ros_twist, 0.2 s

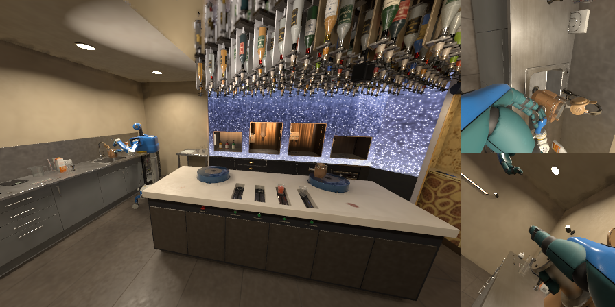R 549 -47 1055, 23 66 -72, 38 62 69, 0, tips 71 92 79, 22 50 90, 5 43 87. L 421 204 1330, 37 -91 20, -42 3 91, 96, tips 15 12 123, 21 -106 124, 4 -106 125. Base. Camera -958 3148 1786, -23 -94 -24, -97 23 2

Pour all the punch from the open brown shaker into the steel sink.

right_twist: {linear: {x: 0.011, y: 0.029, z: -0.065}, angular: {x: 0.42, y: 0.16, z: 0.46}}
right_gripper: {position: 0.000}
right_thumb: {thumb_x: 0.000, thumb_y: 0.000, thumb_z: 0.000}
right_index: {index_x: 0.000, index_y: 0.000, index_z: 0.000}
right_middle: {middle_x: 0.000, middle_y: 0.000, middle_z: 0.000}
left_twist: {linear: {x: 0.000, y: 0.000, z: 0.000}, angular: {x: 0.00, y: 0.00, z: 0.00}}
left_gripper: {position: 0.096}
left_thumb: {thumb_x: 0.000, thumb_y: 0.000, thumb_z: 0.000}
left_index: {index_x: 0.000, index_y: 0.000, index_z: 0.000}
left_middle: {middle_x: 0.000, middle_y: 0.000, middle_z: 0.000}
cmd_vel: {linear: {x: 0.000, y: 0.000}, angular: {z: 0.00}}
